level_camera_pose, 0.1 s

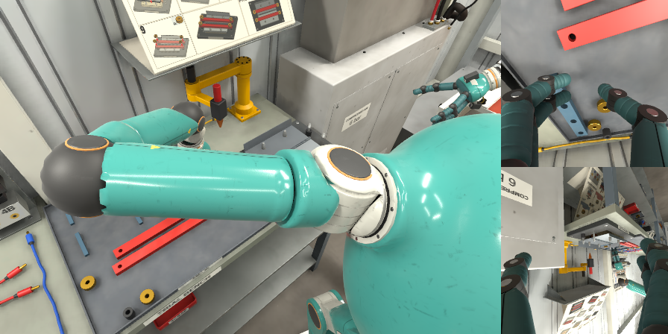R 526 532 728, -83 56 2, -2 0 -100, 126, tips 0 -75 146, 12 74 147, -12 74 147. L -148 623 528, -7 98 16, -95 -2 -32, 32, tips 0 25 146, 12 -24 147, -12 -24 147. Base. Camera 683, 0 74 67, 100 0 0
R631633432417556502498500400126t500500500i500500500m500500500 L463656382493598516405498468032t500500500i500500500m500500500 B500500500

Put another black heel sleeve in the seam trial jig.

L459657381493598516405498468032t500501500i500499500
